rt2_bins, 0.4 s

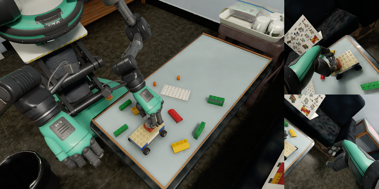R 575 -142 258, 0 0 -100, 98 17 0, 29, tips 15 25 124, 24 69 125, 6 69 125, -10 40 66, -22 39 60. L 532 86 108, 2 -2 -100, -99 -10 -2, 23, tips 15 -28 124, 25 -67 125, 6 -66 125, -10 -42 56, -22 -41 51. Camera 837 -145 699, -54 38 -76, 65 76 -8

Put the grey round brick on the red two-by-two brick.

0 128 128 128 128 128 128 177 128 128 128 128 128 128 128 128 128 128 128 128 128 128 128 130 128 127 128 128 128 234 129 127 128 128 129 127 128 127 129 128 127 128 128 127 128
